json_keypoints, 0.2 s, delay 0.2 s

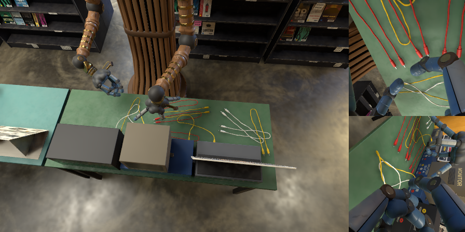R 477 -97 951, 36 79 -50, 86 -7 50, 0, tips 0 17 153, 17 0 179, 0 -24 111, -17 0 179. L 551 149 912, -18 -11 -98, 81 55 -21, 25, tips 0 23 162, 146 0 158, 0 -22 163, -146 0 158. Base. Camera 1104 346 2061, -41 -7 -91, -11 99 -3
{"right": {"points": [433.9, -191.1, 1011.2, 468.3, -95.9, 946.0, 485.5, -97.4, 955.9], "thumb": [0.0, 16.7, 153.0], "index": [17.3, 0.4, 179.3], "middle": [-0.1, -23.8, 111.2], "ring": [-17.2, 0.3, 178.7]}, "left": {"points": [573.1, 161.9, 1029.3, 569.4, 161.6, 907.3, 532.8, 136.9, 916.8], "thumb": [0.0, 22.5, 162.5], "index": [145.6, -0.1, 158.0], "middle": [0.2, -22.2, 162.6], "ring": [-145.9, 0.0, 157.6]}, "base": [0.0, 0.0, 0.000]}

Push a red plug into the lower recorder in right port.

{"right": {"points": [426.0, -232.8, 1001.3, 454.0, -128.5, 948.0, 471.3, -130.1, 957.8], "thumb": [0.0, 19.6, 149.4], "middle": [-0.1, -25.7, 113.1], "ring": [-17.2, 0.5, 178.9]}, "left": {"points": [582.1, 123.7, 1002.9, 595.4, 128.8, 881.7, 553.6, 112.8, 884.8], "thumb": [0.0, 22.6, 162.4], "index": [144.8, -0.1, 157.9], "middle": [0.2, -22.1, 162.5], "ring": [-145.6, 0.0, 157.9]}}
